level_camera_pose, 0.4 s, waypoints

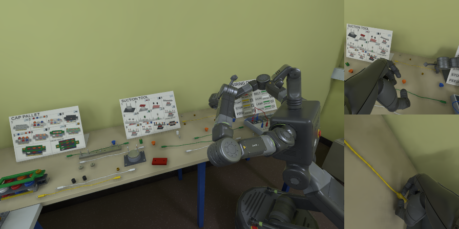R 415 718 1335, 32 94 9, -27 0 96, 1, tips 18 35 106, 19 58 107, 6 44 71, -10 40 63, -21 39 57. L 262 427 923, 44 76 47, 72 0 -69, 18, tips 17 -24 106, 17 -70 108, 6 -44 75, -10 -40 66, -21 -39 59. Base. Camera 1496, -3 46 89, 100 6 0
R604680584532594509473500596001t500500500i500500500m500500500r500500500l500500500 L566607481544576547572500431018t500500500i500500500m500500500r500500500l500500500 B500500500

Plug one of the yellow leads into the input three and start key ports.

R603678584532594509472500596000t500504499i500496499m500500495r500500496l500500497 L566607481544576547572500431019
